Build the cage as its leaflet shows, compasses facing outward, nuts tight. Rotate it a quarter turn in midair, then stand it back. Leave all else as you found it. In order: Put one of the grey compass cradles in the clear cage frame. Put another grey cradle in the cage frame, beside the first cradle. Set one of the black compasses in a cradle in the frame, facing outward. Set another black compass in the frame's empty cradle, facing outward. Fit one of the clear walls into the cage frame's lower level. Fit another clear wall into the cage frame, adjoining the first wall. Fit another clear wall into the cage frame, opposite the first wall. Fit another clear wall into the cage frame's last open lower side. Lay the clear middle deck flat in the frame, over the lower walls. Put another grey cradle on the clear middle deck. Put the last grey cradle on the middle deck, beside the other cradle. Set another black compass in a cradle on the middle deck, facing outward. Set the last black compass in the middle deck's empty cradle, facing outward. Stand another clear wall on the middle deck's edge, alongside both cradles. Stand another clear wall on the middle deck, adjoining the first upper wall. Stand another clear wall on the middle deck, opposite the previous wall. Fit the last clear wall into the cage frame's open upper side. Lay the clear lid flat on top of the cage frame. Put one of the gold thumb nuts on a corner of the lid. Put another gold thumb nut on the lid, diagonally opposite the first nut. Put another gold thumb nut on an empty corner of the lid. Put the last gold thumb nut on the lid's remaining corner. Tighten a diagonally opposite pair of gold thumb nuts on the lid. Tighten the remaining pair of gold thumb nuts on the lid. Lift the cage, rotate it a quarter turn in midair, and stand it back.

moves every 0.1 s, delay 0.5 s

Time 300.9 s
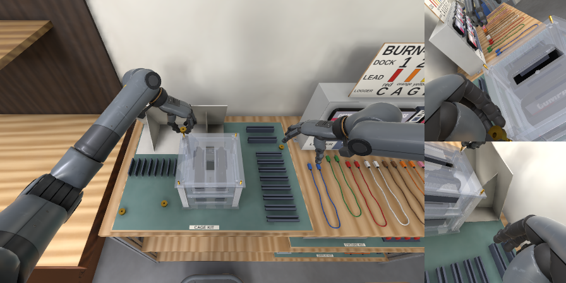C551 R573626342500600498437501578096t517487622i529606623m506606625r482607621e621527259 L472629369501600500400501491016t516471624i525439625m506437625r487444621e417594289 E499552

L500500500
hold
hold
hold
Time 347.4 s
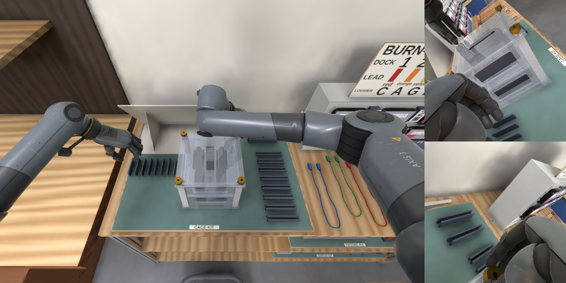C551 R522633369502600500591498542016t517531624i525562625m506564624r487557621e572568308 L426636345500600500401500483032t517478624i526429625m506429624r485429621e386589258 E499552

Rt500494500i501506500m500506500r499507500
Rt500494500m500506500r499510500
Ri500504500m500503500r499510500
Ri500502500
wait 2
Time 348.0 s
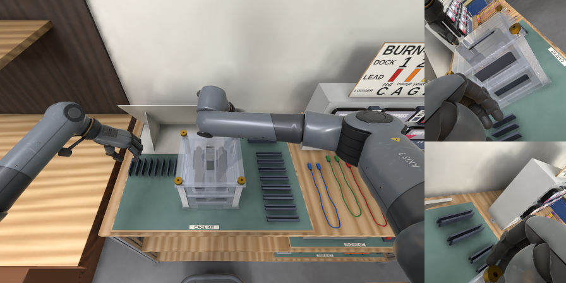C551 R522633369501600500591499542021t517528624i525565625m506567625r486560621e572568308 L426637345500600500401500483032t517478624i526429625m506429624r485429621e386589258 E499552

hold
R500501500
Re499497499 L500501500e502497500
Re498494499 Le503493499
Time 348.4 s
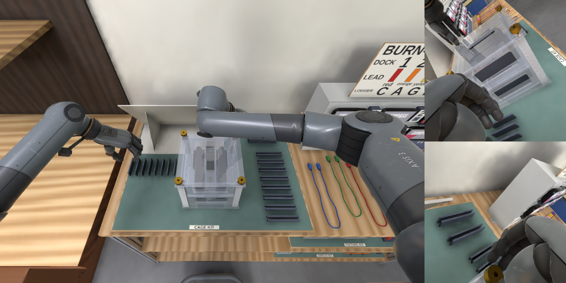C551 R522633369501600500591499542032t517522624i526571625m506571625r485571621e572568308 L426637345500600500401500483032t517478624i526429625m506429624r485429621e386589258 E499552

Re497491498 Le503490499
Re497491498 Le504489499
Re496490498 Le504488499
Re497491498 L501499500e503489500
R500500500e498493499 Le502492500
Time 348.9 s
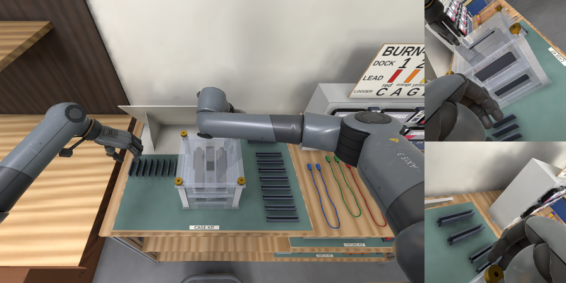C551 R522635369501600500591499542032t516522624i526571625m506571625r485572621e572570307 L426638345500600500401500483032t517478624i526429625m506429624r485429621e386590258 E499552

R500499499e499496499
R500499500
hold
hold
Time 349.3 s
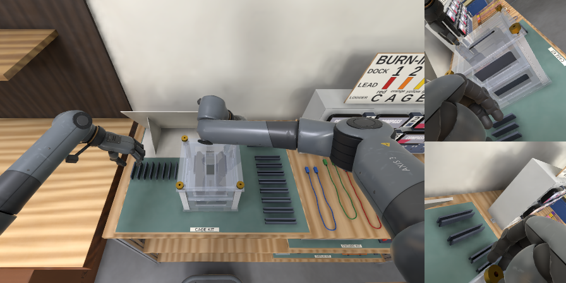C551 R522642369501600500591499542032t517522624i526571625m506571625r485572621e570573307 L426645345500600500401500483032t517478624i526429625m506429624r485429621e388592258 E499552

hold
Re501506497
Re500518492
Re498527487
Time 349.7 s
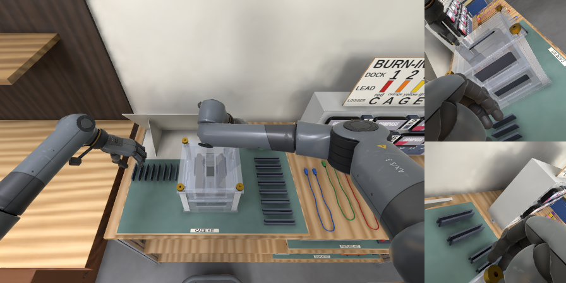C551 R522645369502600500591498542032t517522624i526571625m506571625r485572621e569573306 L426648345500600500401500483032t517478624i526429625m506429624r485429621e388592258 E499552

Re496529485
R501501499e493529484
R502501499e491528483
Re491522486
hold
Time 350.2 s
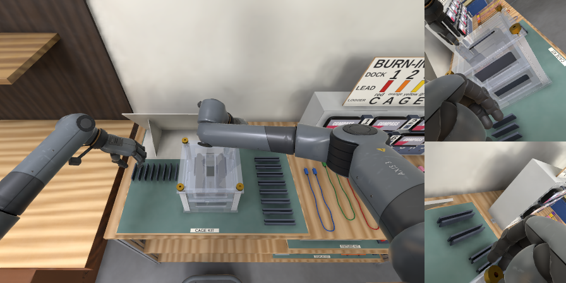C551 R522644369501600500591499542032t517522624i526571625m506571625r485572621e569577305 L426648345500600500401500483032t517478624i526429625m506429624r485429621e388592258 E499552

R500500500500500500500
hold
hold
hold
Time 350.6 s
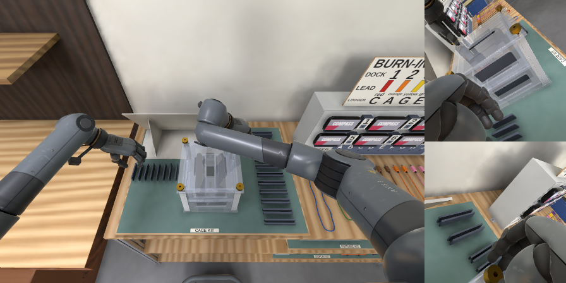C551 R522644369501600500591499542032t517522624i526571625m506571625r485572621e566589298 L426647345500600500401500483032t517478624i526429625m506429624r485429621e388592258 E499552

R500490499500499500500 L503498497500496500500
R500481499500497500500 L507497495500491500500
R500482499500491500500 L512496493500487500500
R500489499500483500500 L516494491500483500500
